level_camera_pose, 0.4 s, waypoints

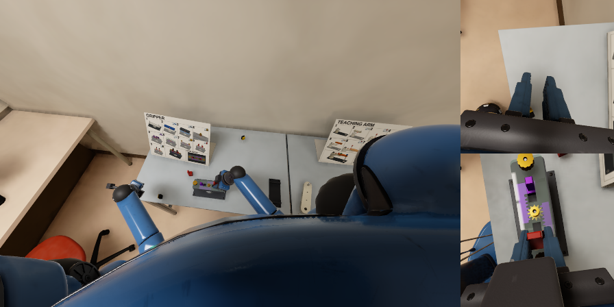R -79 838 278, -50 86 7, 13 0 99, 21. L -500 821 248, -31 88 36, 44 -20 87, 21. Base. Head -16 60. Camera 948, 0 87 50, 100 0 0
R480710320450586507513500599021 L375705312469588536544480587021 B500500500 E500500

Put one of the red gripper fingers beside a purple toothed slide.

R480711320450586507513500599000
